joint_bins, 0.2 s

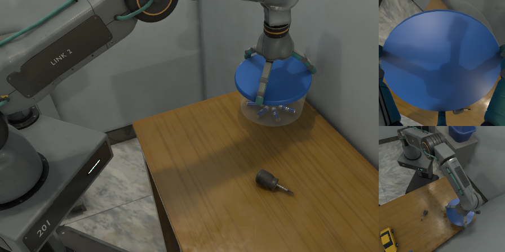R joints -51 62 50 -17 74 61, 484 543 121, 0 10 -99, 84 -54 -5, 142, tips 0 -106 129, 92 53 131, -94 54 131. Torso joints 524. Camera 647 -263 703, -35 65 -68, 91 41 -7

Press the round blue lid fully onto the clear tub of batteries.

125 139 103 118 149 125 255 128 128 128 129 129 127 128 128 128 128
